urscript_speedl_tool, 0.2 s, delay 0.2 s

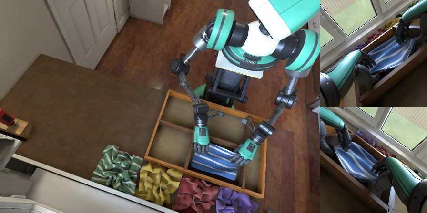R 306 999 298, 17 95 -25, -5 -24 -97, 30, tips 15 24 124, 21 69 125, 4 70 125, -12 70 122, -28 71 109. L 454 999 253, -28 95 -10, 51 24 83, 30, tips 15 -24 124, 21 -69 126, 4 -69 125, -12 -70 121, -27 -71 109. Base. Camera 1764, 6 88 47, 100 -7 0

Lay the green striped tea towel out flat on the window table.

speedl(in_tool([0.006, 0.002, -0.059, -0.01, -0.03, 0.03]), a=5) # right
rq_move(175) # right
set_thumb([0.000, 0.000, 0.000]) # right
set_index([0.000, 0.000, 0.000]) # right
set_middle([0.000, 0.000, 0.000]) # right
set_ring([0.000, 0.000, 0.000]) # right
set_little([0.000, 0.000, 0.000]) # right
speedl(in_tool([0.012, -0.006, -0.062, 0.00, -0.04, -0.03]), a=5) # left
rq_move(175) # left
set_thumb([0.000, 0.000, 0.000]) # left
set_index([0.000, 0.000, 0.000]) # left
set_middle([0.000, 0.000, 0.000]) # left
set_ring([0.000, 0.000, 0.000]) # left
set_little([0.000, 0.000, 0.000]) # left
set_base([0.000, 0.000, 0.00])
